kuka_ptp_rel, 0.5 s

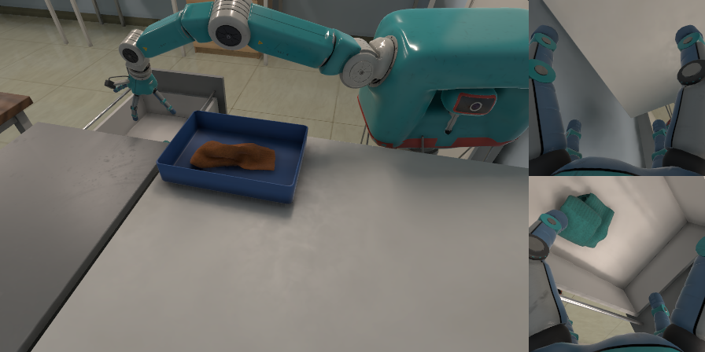R joints 8 114 -118 52 14 50 -88, -99 -887 803, -27 -22 -94, -93 30 20, 116, tips 0 -64 123, 96 0 108, 0 65 123, -95 0 110. L joints 120 34 -74 60 -69 106 -34, 520 72 1037, 0 0 -100, 0 -100 0, 126, tips 0 73 123, 73 0 123, 0 -73 123, -73 0 123. Torso joints 278. Camera 776 -525 1322, -71 2 -70, 3 100 0

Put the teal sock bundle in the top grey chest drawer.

R: PTP_REL {A1 -0.29, A2 1.94, A3 0.42, A4 -0.06, A5 -0.74, A6 1.83, A7 -0.02}
L: PTP_REL {A1 -0.02, A2 0.07, A3 0.01, A4 0.07, A5 0.01, A6 -0.01, A7 0.00}
